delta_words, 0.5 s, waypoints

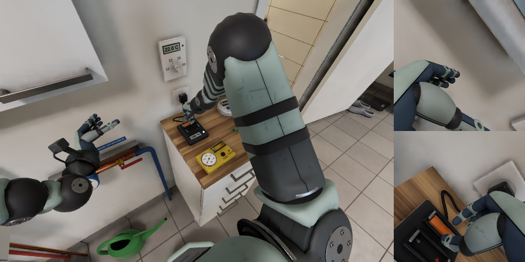R -33 510 501, -1 100 1, -54 -1 84, 9, tips 13 24 104, 13 55 105, 6 36 60, -9 34 53. L -255 322 317, 44 -7 90, 86 -27 -44, 81, tips 13 10 103, 18 -89 104, 3 -89 105, -11 -90 102. Camera 564, 0 76 65, 100 0 0

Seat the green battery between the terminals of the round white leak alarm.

R right 70 up 49 near 4 tipaway 7 tipleft 15 open 5t500496500i500504500m500500502r500500502 L right 1 tipaway 0
